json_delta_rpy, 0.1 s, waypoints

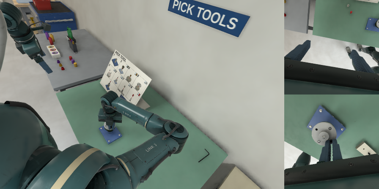R 392 -79 101, 0 0 -100, 37 -93 0, 7. L 404 254 379, 30 2 -95, -54 -82 -19, 110. Base. Camera 29 -320 747, 71 20 -68, 37 -92 11

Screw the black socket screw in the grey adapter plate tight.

{"right": {"position": {"x": 0.0, "y": -0.1, "z": 0.1}, "rotation": {"roll": 0.0, "pitch": 0.0, "yaw": -0.9}, "grip": 0.00}, "left": {"position": {"x": 0.4, "y": 0.1, "z": 0.2}}, "base": {"forward": -0.2, "left": -0.2, "turn_left": 0.0}}
